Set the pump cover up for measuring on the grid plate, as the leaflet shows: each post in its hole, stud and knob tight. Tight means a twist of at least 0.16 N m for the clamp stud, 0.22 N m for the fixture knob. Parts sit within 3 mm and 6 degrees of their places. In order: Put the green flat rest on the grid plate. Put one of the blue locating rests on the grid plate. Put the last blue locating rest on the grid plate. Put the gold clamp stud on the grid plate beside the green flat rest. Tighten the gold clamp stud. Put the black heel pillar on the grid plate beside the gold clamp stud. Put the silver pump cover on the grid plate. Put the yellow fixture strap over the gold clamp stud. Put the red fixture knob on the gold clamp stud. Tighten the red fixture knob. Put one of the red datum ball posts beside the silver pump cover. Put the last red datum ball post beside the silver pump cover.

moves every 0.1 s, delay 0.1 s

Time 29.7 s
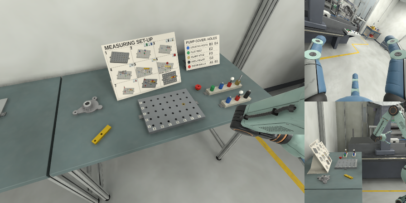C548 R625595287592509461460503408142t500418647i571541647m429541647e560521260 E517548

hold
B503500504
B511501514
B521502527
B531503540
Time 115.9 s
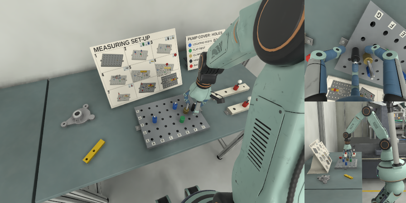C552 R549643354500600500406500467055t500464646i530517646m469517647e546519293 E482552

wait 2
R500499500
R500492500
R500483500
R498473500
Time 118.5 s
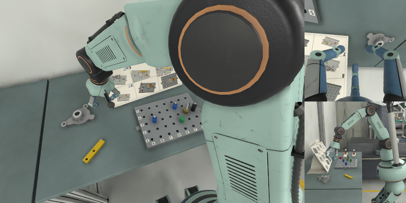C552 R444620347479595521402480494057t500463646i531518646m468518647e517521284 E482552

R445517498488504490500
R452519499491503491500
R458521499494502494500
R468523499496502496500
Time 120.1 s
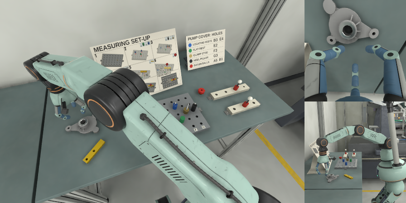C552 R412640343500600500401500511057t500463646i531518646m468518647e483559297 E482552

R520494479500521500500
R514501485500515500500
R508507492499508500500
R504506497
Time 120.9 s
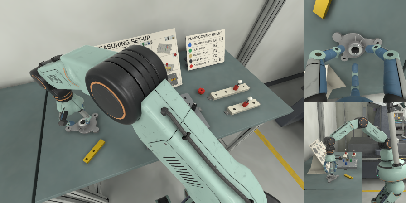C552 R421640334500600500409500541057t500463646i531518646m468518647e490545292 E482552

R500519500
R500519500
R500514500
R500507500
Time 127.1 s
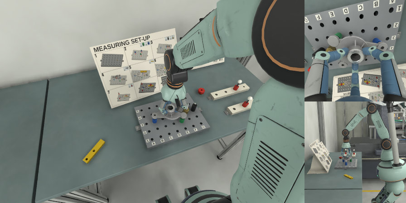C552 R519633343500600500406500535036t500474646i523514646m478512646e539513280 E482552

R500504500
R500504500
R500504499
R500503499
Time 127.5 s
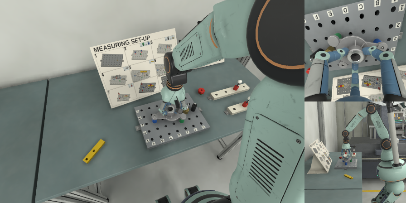C552 R519635343500600500406500535036t500474646i523514646m478512646e538514282 E482552

hold
R500500500
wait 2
R500501500t500514494i481489491m518489491
Rt500499500i499500500m501500500
Rt500498500i502501500m498501500
Rt500496500i503502500m497502500
Rt500493500i506503500m493504500
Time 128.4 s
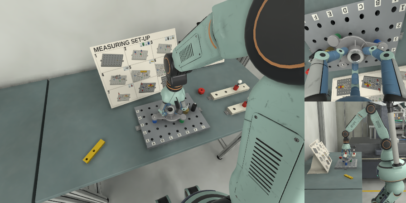C552 R519636343500600500406500535040t500472646i524514646m476513646e538514283 E482552

R500500500t500492500i507504500m492505500
Rt500495500i504502500m495503500
hold
Rt500500501i500500501
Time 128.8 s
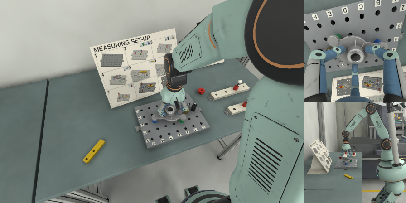C552 R519636343500600500406500535055t500464646i531518646m469518646e538514283 E482552

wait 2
R500499500
R500494500
R500487500500499500500
R496480497501494500500
R488475493502486501500
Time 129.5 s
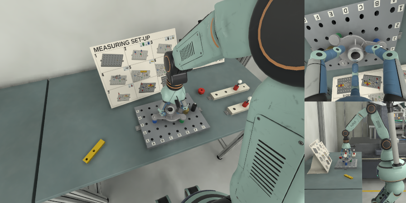C552 R519633343500600500406500535055t500464647i531518647m469518646e539513281 E482552

R478477488505479502500
R469483484510473503500
R466488481513469503500
R466492481515468503500
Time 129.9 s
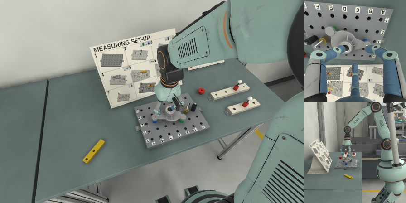C552 R508623337495599511400495499055t500464647i531518647m469518646e542509266 E482552

R467495482515468503500
R467498482515467503500
R467499482515467502500
R468501482514467500500
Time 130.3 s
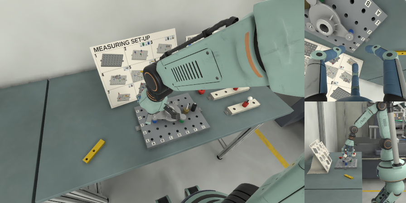C552 R495621331484595526410497456055t500464647i531518647m469518646e545507260 E482552

R469502483512466497500
R468503484511466495500
R467504484509466494500
R467505483507466492500
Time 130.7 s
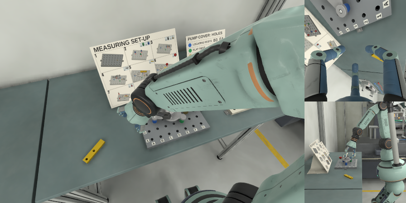C552 R480622324472590533445513418055t500464647i531518647m469518646e545507259 E482552

R467506484505466490500
R467508484503466488500
R468509485501466486500
R468510485499467485500
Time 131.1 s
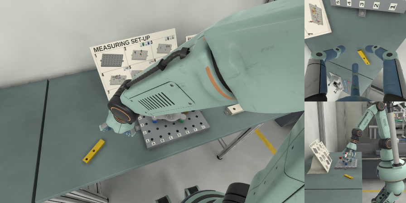C552 R466624316471592525495525403055t500464647i531518647m469518646e538509265 E482552

R467511485497467485500
R467513485496468486500
R469517485496469487500
R470521486495470487500
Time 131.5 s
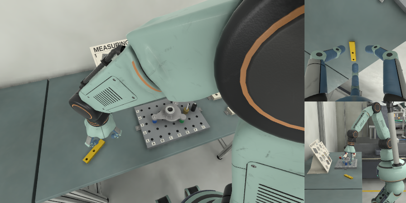C552 R452629309484598511547517414055t500464647i531518647m469518646e523514272 E482552

R474524488496473489500
R480526491497477493500
R488525494498483497500
R495522497499490499500
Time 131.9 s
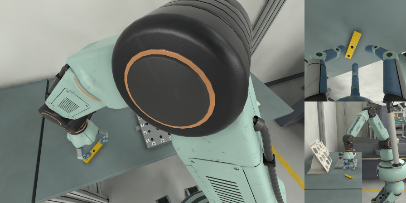C552 R441640303499600501580502440055t500464647i531518647m469518646e506523277 E482552

R499516499500495500500
R500507500500498500500
hold
hold
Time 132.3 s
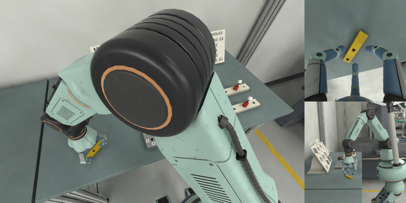C552 R440646302500600500586500449055t500464647i531518647m469518646e501527279 E482552

R501507502
R501514503
R500515502
R500511500
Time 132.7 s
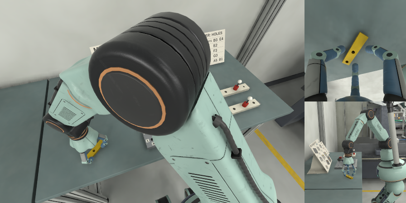C552 R440650303500600500586500449055t500464647i531518647m469518646e499529280 E482552

R500506499
R500502500
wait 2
Rt500506500i495497500m504498501
hold
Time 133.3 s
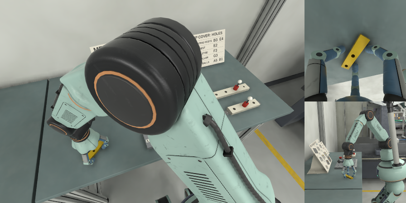C552 R440653303500600500586500449055t500464647i530518647m469518646e498530281 E482552

Rt500506500m504498500
Rt500506500i495497500m505497500
Rt500506500i495497500m505497500
Rt500506500i495497500m505497500
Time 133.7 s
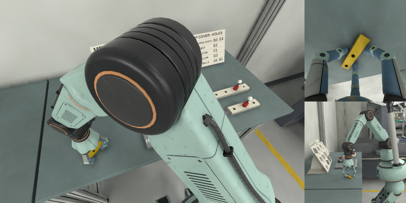C552 R440653303500600500586500449043t500472647i525515647m473515647e498530281 E482552

Rt500506500i495497500m505497500
Rt500501500i499499500m505497500
Rm505497499
Rm506496499
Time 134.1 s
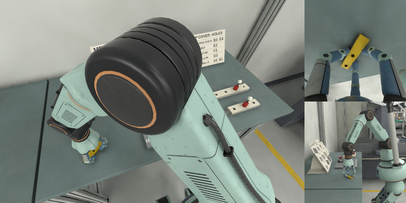C552 R440652303500600500586500449034t500476648i521513647m478513647e498530281 E482552

Rt500503499i498498499m502498499
Rt500507498i494496498m504497498
Rt500509497i491494497m506495497
Ri493495497
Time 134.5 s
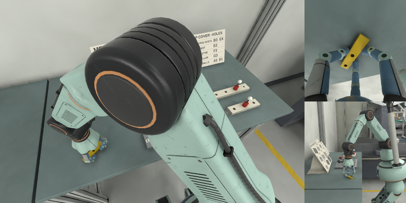C552 R440653303500600500586500449030t500476647i520513647m481512647e498530281 E482552

R500496500
R500488500500501500500i498495498m504494498
R503479502500507501500m503494498
R510472504501516502500
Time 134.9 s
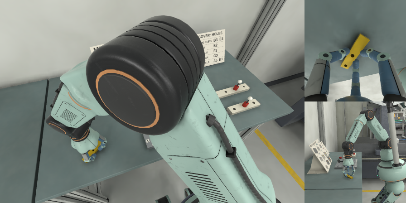C552 R440650303500600500586500448027t500476647i517512646m483512646e499528280 E482552

R519471508501523504500
R527473512502529506500
R532478515503533508500i499494499m502494498
R533483515503534510500
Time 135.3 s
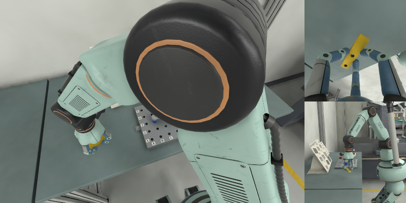C552 R448638307494600503564506423027t500476647i517512646m483512646e512520277 E482552

R533486514502534510500i496496498m505495497
R531488514502534510500
R531490514502534511500
R531491514501534511500
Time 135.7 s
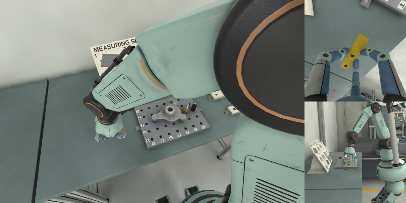C552 R462632314482598513515516402027t500476647i517512646m484512646e527512272 E482552

R530492514499535511500m503495498
R530493514498535511500
R530494514497535510500
R530494514496535509500
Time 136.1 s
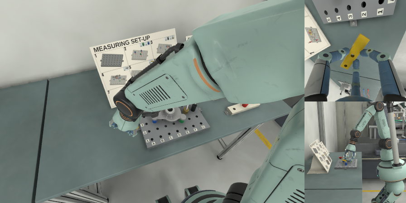C552 R475628320475594524460512409026t500476647i516512646m484512645e538509266 E482552

R529495514495535508500
R530495514494535508500
R530495515493535507500
R530495515492535506500
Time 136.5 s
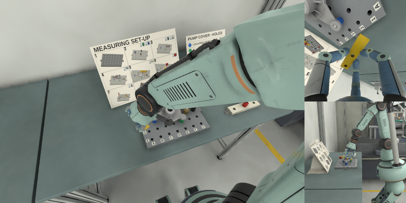C552 R488626327477593530418498442026t500476647i516512646m484512645e544507261 E482552

R529496515492535505500
R529497515491535504500
R529497515490534503500
R530497516489534502500
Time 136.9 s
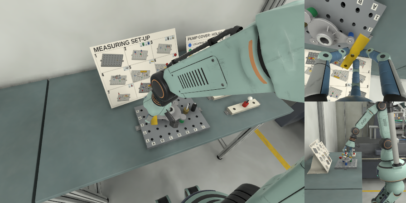C552 R503624334485595527401485500026t500476647i516512646m484512645e545507261 E482552

R531498516489534501500
R532499517489534501500
R533499517489534500500
R534499518489534499500
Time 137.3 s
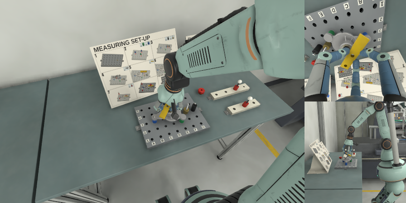C552 R515623340493598517412486546026t500476647i516512646m484512645e543508265 E482552

R534500518490532499500
R533502517492529499500
R531503515494526499500
R527504513497521499500
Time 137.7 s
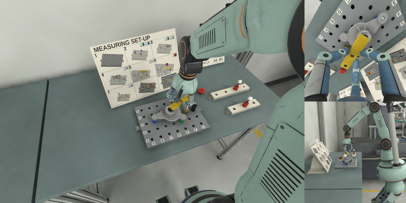C552 R530623347499600503445496584026t500476647i516512645m484512645e543511275 E482552

R520507510499514499500
R510512505499507499500
R503511501500503500500
hold
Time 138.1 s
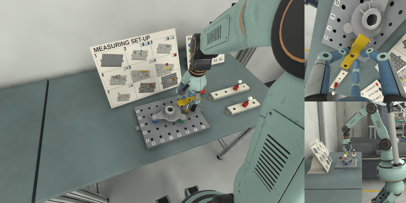C552 R539627352500600500466500594026t500476647i516512646m484512645e544513282 E482552

R500500500
hold
hold
R500501500499500499500
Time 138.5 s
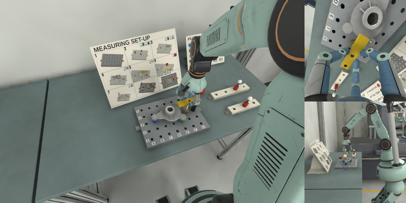C552 R539628352500600500467500594026t500476647i516512645m484512645e544513282 E482552

R499503500498499499500
R498505500498499500500
R499506500
R500506500499499500500
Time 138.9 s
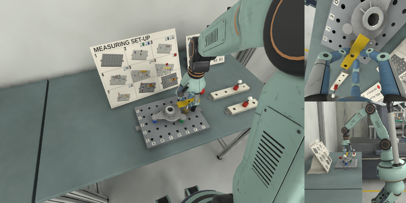C552 R538629352500600498466502594026t500476647i516512645m484512645e543514284 E482552

R500505500
R500505500
R500505500
R500505500
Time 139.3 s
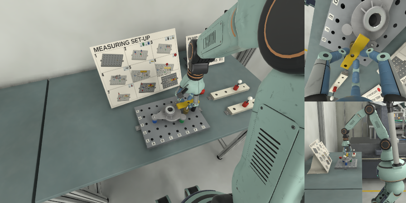C552 R538632352500600497465503594026t500476647i516512646m484512645e543515286 E482552

R500505500
R500505499
R500505500
R500505500
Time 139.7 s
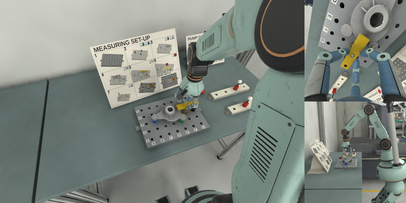C552 R538634351500600497465503594026t500476647i516512645m484512645e543516287 E482552

R500505500
R500505500
R500505500
R500504500
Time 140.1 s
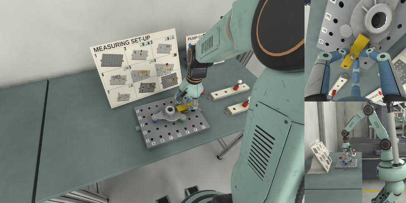C552 R538636351500600497465503594026t500476647i516512645m484512645e543516288 E482552

R500502500
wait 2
Rt500504499i498498499m502498499
Rt500499500i500499500m501500500
Rt500498500i502501500m498501500
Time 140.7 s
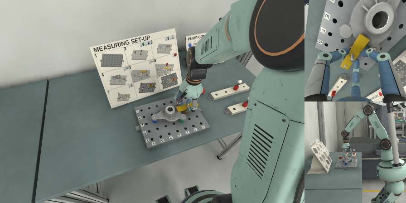C552 R538638351500600497465503594027t500476647i516512646m484512645e543517289 E482552

Rt500496500i504502500m496502500
Rt500492499i510504500m490504500
Ri510503501m489503501
Rt500496500m492502501
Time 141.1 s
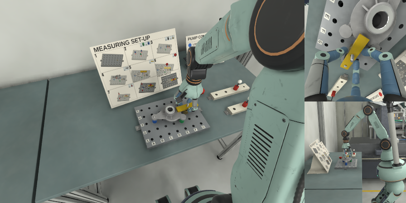C552 R538638351500600497465503594039t500470647i522515646m479515645e543517289 E482552

hold
Rt500501500
hold
R500495500m499500500
R501486501500499500500
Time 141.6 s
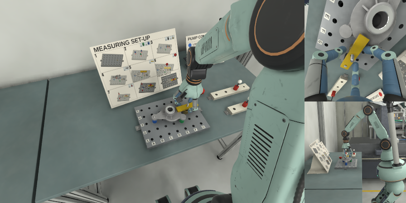C552 R538638351500600497465503594047t500468647i527516646m473516646e543517289 E482552

R506480506503494500500
R513479515507487500500
R521484525510480499500
R527490532513474497500
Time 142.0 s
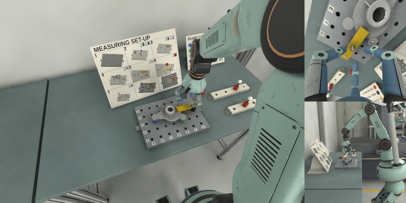C552 R541630355500600502456498590047t500468647i527516646m472516646e544515285 E482552

R530497536512470496500
R532502537506467494500
R531508537498468494500
R528513536492471496500
